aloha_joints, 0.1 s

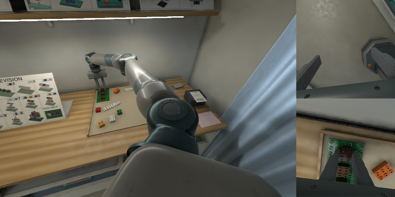R joints 85 55 -92 45 -88 83 -134, 665 -664 38, 0 0 -100, -83 -55 0, 30. L joints 142 63 -111 91 114 -115 29, 494 491 424, 0 0 -100, 0 -100 0, 128. Torso joints 626. Base. Head -72 41. Camera 78 -78 579, 23 -72 -66, -95 -30 0
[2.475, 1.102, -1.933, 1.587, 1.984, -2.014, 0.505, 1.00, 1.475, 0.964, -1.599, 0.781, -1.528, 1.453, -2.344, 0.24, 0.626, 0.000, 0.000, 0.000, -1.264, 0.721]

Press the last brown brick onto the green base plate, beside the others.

[2.475, 1.100, -1.933, 1.584, 1.985, -2.016, 0.505, 1.00, 1.477, 0.968, -1.600, 0.793, -1.530, 1.454, -2.335, 0.35, 0.625, 0.000, 0.000, 0.000, -1.264, 0.721]
